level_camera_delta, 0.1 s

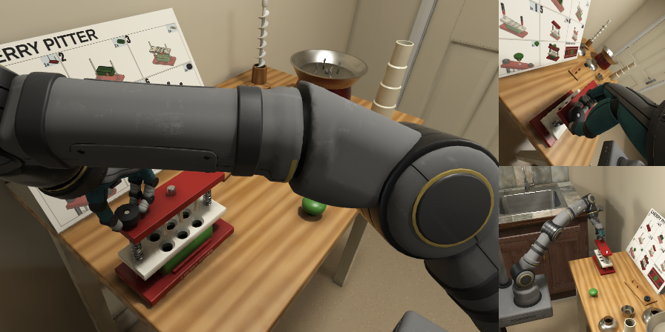R -134 306 285, -1 100 0, 47 1 88, 25, tips 11 20 104, 20 58 105, 5 57 105. Base. Camera 456, 3 62 78, 100 -5 0

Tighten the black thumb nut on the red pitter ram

R500499500500445500504t501499500i499503500m500502500 B500500500
